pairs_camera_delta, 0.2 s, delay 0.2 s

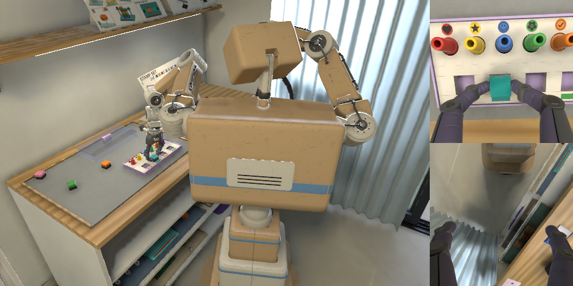R 254 -200 1275, 2 84 53, -99 -6 13, 126, tips 0 -74 146, 0 74 147. L -279 62 1366, -13 78 61, 54 -46 70, 24, tips 0 19 146, 0 -22 146. Base. Camera 1600, -2 -84 -54

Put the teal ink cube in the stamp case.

R: position x=+0 y=+0 z=+0 | L: position x=+0 y=+0 z=+0 rotation rx=+0.1 ry=+0.0 rz=+0.0 grip=+8 thumb thumb_x=+0 thumb_y=+4 thumb_z=+0 index index_x=+0 index_y=-4 index_z=+0 | base forward=+0 left=+0 turn_left=+0.0
